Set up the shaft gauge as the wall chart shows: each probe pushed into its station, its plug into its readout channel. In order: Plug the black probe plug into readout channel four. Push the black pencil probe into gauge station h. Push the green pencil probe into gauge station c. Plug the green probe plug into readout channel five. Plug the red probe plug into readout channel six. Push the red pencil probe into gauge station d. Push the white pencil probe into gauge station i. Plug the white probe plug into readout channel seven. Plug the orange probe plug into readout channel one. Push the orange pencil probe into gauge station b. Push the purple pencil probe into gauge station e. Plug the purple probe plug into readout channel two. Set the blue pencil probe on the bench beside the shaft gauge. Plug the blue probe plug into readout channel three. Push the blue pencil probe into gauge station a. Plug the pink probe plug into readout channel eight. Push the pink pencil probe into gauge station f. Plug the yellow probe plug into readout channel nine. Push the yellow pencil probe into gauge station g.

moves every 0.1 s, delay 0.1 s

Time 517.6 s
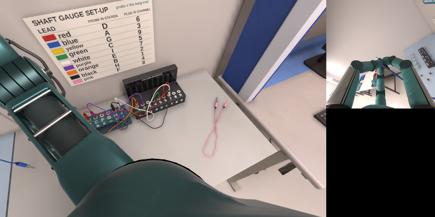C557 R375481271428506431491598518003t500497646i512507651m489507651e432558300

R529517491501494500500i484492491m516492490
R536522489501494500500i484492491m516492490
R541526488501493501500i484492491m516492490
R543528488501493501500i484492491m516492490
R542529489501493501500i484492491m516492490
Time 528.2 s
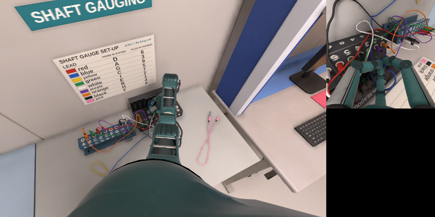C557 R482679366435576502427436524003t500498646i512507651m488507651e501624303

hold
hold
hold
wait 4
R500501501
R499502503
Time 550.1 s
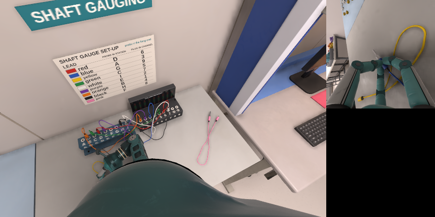C556 R424704283444564447546577544003t500497647i512507652m488507652e486643270

R501480499
R500482500
R500486500
R500491499
R500495500
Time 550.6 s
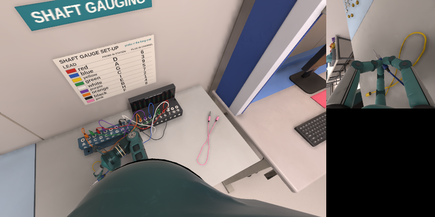C556 R424695282444564447546577544003t500497647i512507652m488507652e488645265

R500497500
hold
R500500500
hold
hold
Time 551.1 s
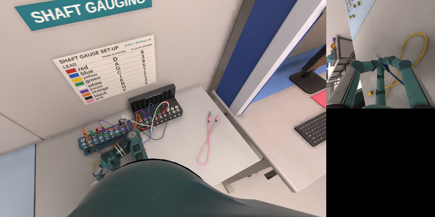C556 R424694282444564447546577544003t500497647i512507652m488507652e488645264

R499490501501499499500
R496481503502499497500
R491482506506497494500
R486487509509496491500
R481490512512496489500
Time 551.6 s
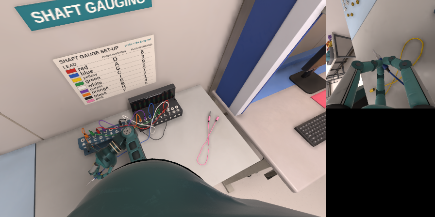C556 R421687285452573451551568552003t500497647i512507652m488507652e486645265

R478491513513496489500
R476492511514496489500
R475492510514496488500
R475491509514496488500
R477491509514497488500
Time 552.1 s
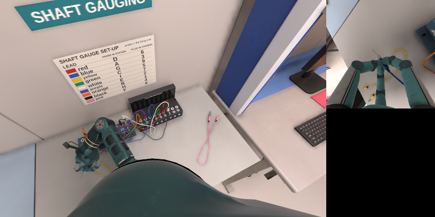C556 R409684291474592469558540571003t500497647i512507652m488507652e475641270

R479491510514497488500
R480491513514498489500
R483491516514498489500
R485490519515499488500
R486488520515499488500
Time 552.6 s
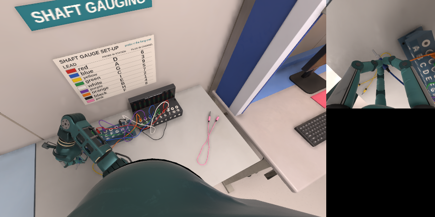C557 R399679300497600495560506580003t500497647i512507652m488507652e461634274

R487488520515499488500
R488489520515499489500
R489489520514499489500
R491487520514499488500m518490489
R493486520515499488500
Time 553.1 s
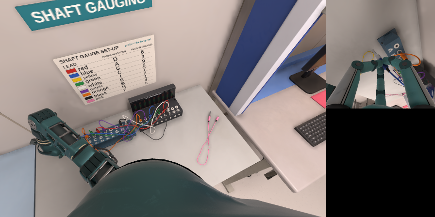C556 R393673312519596522556471578003t500497647i512507652m488507652e446623277

R494485521516499489500
R495484521515499490500
R495488519514499491500
R497495516512499492500
R498507510508499494500
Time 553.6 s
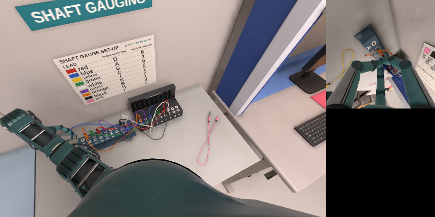C556 R391666323535581546547442567003t500497647i512507652m488507652e437614277

R499516505504499497500
R500516502
R500511500
hold
hold
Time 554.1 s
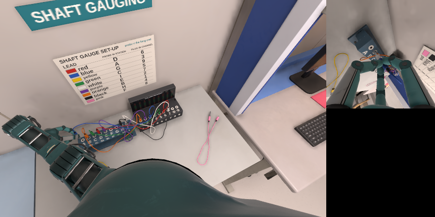C557 R391672325537579549545438565003t500497647i512507652m488507652e435613276

hold
hold
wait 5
R500504500502500498500
R499507500503500496500
R499505500502499497500
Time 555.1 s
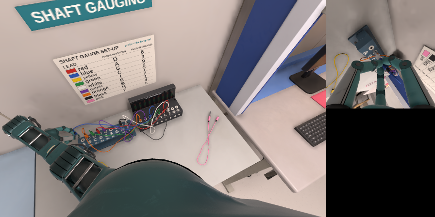C557 R391673325539577550543437564003t500497647i512507652m488507652e434611276

R499503500
R501504500500500500500
R501503500
R501503500
R500503500
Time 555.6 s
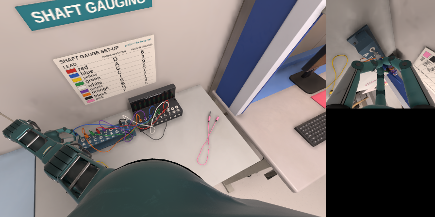C556 R391675325540576552542435563003t500497647i512507652m488507652e433610276

hold
hold
R500500500
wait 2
R500502500
R500504500
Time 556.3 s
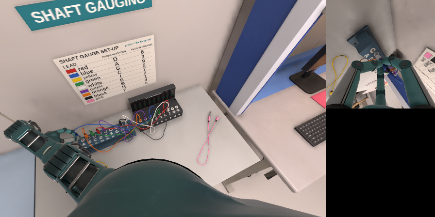C556 R391676325540576551542435563003t500497647i512507652m488507652e433610276

R500505500
R500505500
R500504500
hold
hold
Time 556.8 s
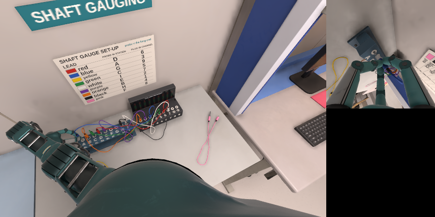C556 R391678325540576552542435563003t500497647i512507652m488507652e432609277

hold
R501501500t500501499i491495495m509495495
R501500500499500500500t500499500i499500500m501500500
R501498501496500503500i501500500m499500500
R501497502493500506500t500498501i501501500m499501500
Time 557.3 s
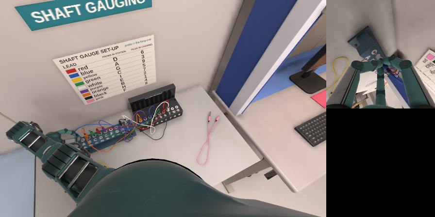C556 R391678325539577551542436564005t500496647i513507652m487507653e434610277

R502496502491500508500t500497500i501501499m499501499
R503496503491500508500t500497500i502501499m498501499
R503496503491501508500t500491503i505503500m495503500
R503496504491501508500t500489504i504502501m496502501
R504496504491500507500t500490504
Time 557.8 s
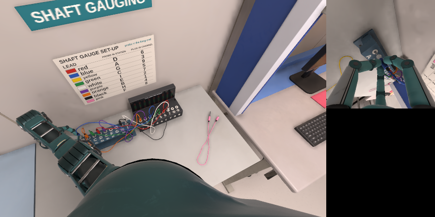C557 R391676326527589537551454573016t500489649i517510652m483510652e440615281

R504496505492500507500t500493502
hold
R501499501498500501500t500498501
Rt500499501
hold
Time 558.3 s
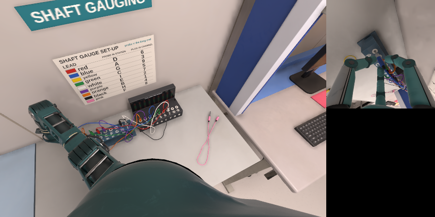C557 R392675327520594528554466577024t500480652i518510653m482510653e443616284

hold
hold
hold
R501500501t500505500i495497500m505497500
R502500502
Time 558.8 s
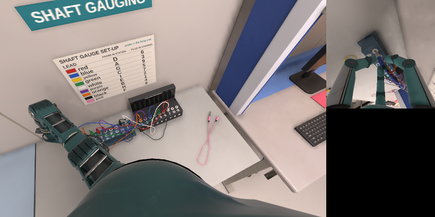C557 R393675327520594528554465577022t500481653i517510653m483510653e443616284

Rt500506500i495497500m505497500
Rt500505500i495497500m505497500
Rt500505500i495497500m505497500
Rt500502499i498499499m503498499
Rt500512493i484491489m516491489
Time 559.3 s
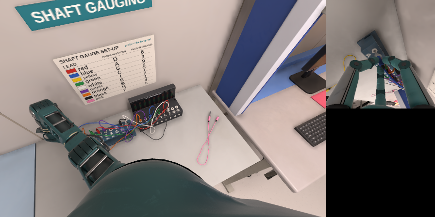C556 R393675327520594528554466577011t500487653i512507654m488507654e443616284

Rt500523485i471483477m529483476
Rt500530479i464479467m536479466
Rt500528481i465480468m535480468
hold
Rt500526482m535480468
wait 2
R499500499
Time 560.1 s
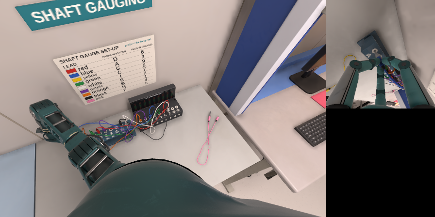C556 R393675327520594528554466577006t500490651i511506652m489506652e443616284

R498500497
R498503498
R499507499
R500509499
R500511499
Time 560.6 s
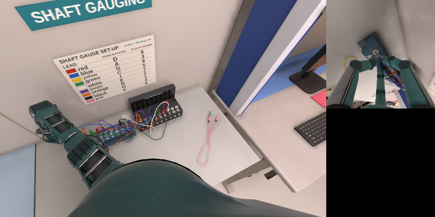C556 R392677327520594528554465577006t500490651i510506652m490506652e442615284

R500512500500500500500
R500511500
R501514500
R501517500
R501518501
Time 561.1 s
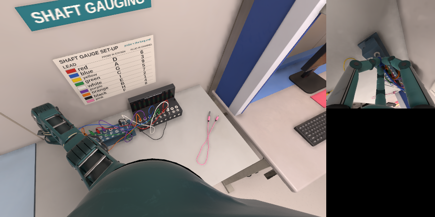C556 R391681327520594529554465576006t500490650i510506651m490506652e441615285

R501515501
R501514500
hold
hold
R501510501
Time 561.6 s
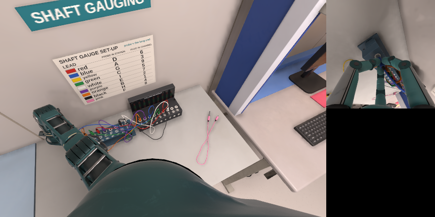C556 R391682328519594529554465576005t500491650i510506651m489506651e441614286

R501507501
R501504501
R501502501
R501501501
R501499501
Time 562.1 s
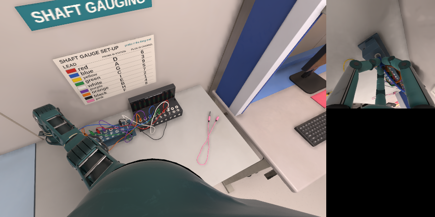C556 R392681327520594528554465577006t500491650i510506651m489506652e442615284

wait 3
R500500500t500514492i480489487m520489487
Rt500501500i499500500m501500500
Rt500499500i501500500m499500500
Rt500499500i501500500m499500500
Rt500499499i501500499m499500499
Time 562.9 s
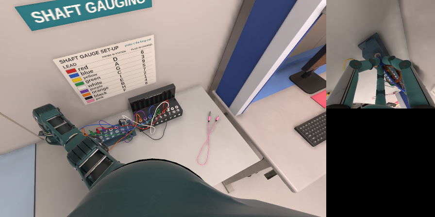C556 R392681327520594528554465577011t500488651i513507652m487507653e443615284

Rt500498499i501501499m499501499
R500499500t500493500i505503499m495503499
R499496499t500491501i505503500m495503500
R498490498t500494502i504502501
R498484497
R498480496
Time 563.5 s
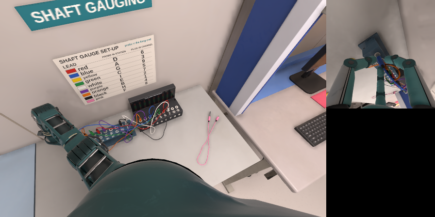C557 R392678326520594528554465577024t500479652i518510652m482510652e443616283

R498480496
R498485497
R499491498
hold
R500498500
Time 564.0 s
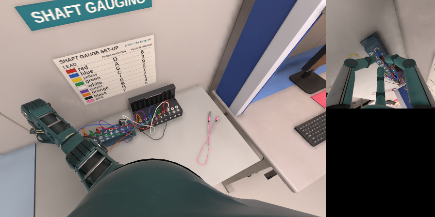C556 R391670324520594528554465577025t500479652i518510652m482511652e442616283

hold
R500500500
hold
hold
hold
R502491503500502501500t500497500i502501500m498501500
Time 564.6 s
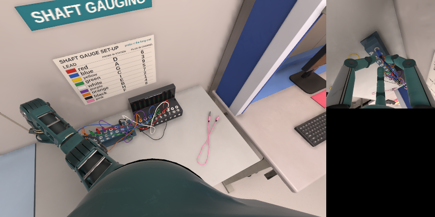C556 R391670324520594528554465577025t500479652i518510652m482511652e442615283

R506482508501504502500
R512479515501509505500t500498500
R519481520502513507500
R524482523502515508500
R527483524502515508500
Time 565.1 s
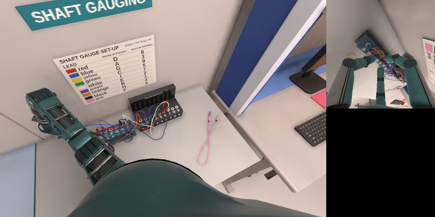C556 R398660333515595528570470564030t500477652i520511652m480512652e449619286

R530485523503516509500
R532486521503516509500
R534487519503516509500
R536488518503516509500
R538491516503516509500
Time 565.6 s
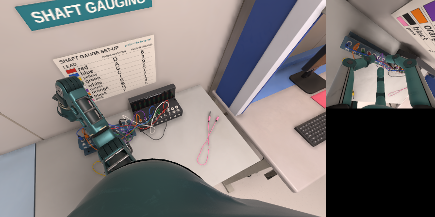C556 R416652344507595529590482539030t500477652i520511652m480512652e462627289

R540493515503516509500
R542496513503516509500
R543498512503516509500
R545501511504516509500
R547504510504515509500
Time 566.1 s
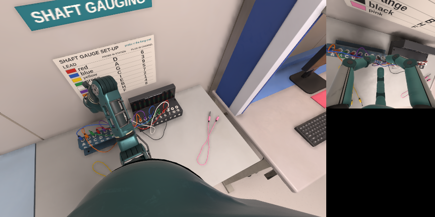C557 R438650351499594534600498509030t500477652i520511652m480512652e478635285

R548507508504515509500
R549509508504516509500
R548510507505516508500
R548511506505516508500
R548511505505517508500
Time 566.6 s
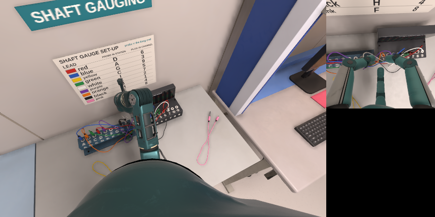C557 R465655356494590542597516480030t500477652i520511652m480512652e492643274

R547511505505517508500
R546510505505516507500
R546509505505516507500
R545507504505516507500
R544506504505517508500
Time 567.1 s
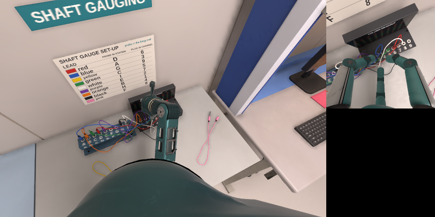C556 R490660359495585552583533454030t500477652i520511652m480512652e499646262

R544505504505517508500
R544504504505516507500
R544504504506516507500
R544504504506516507500
R544504503506516508500
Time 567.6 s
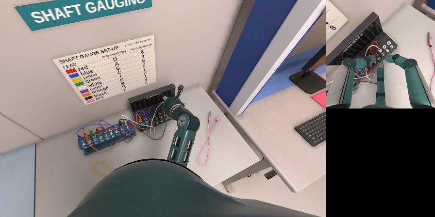C556 R515662361500579561559549436030t500477652i520511652m480512652e502647257

R543503502506517508500
R544504502505517507500
R544504502505516507500
R544504502506516508500
R545505501506516508500
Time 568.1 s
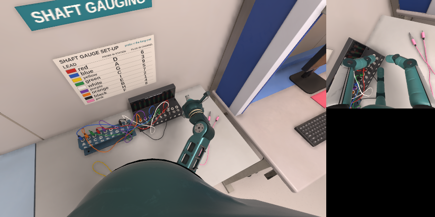C556 R539664363508573568529563428030t500477652i520511652m480512652e505647257

R545506500506516507500
R544506500506517507500
R544505499506517508500
R543504498506516508500
R540504498505514507500
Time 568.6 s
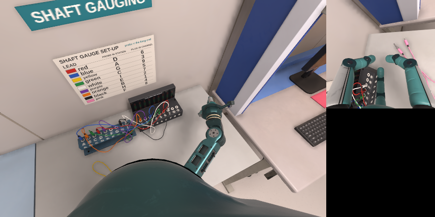C556 R561666363517568572500573431030t500477652i520511652m480512652e509646258

R535503498504512505500
R527503498503510504500
R520502498503508503500
R513501499502506502500
R508500499501504501500
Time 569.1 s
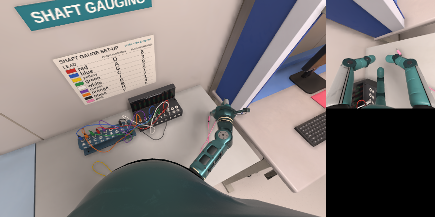C557 R577668362524565572481576438030t500477652i520511652m480512652e514645261

hold
hold
hold
R500502500
R500507500e500507500
R500514500e500515500
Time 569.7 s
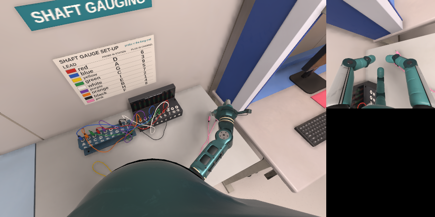C556 R579668362526564572479577439030t500477652i520511652m480512652e514645262

R500520500e500520500
R500525500e500521500
R500525500e500521500
R500522500e500520500
R500520500e501520500
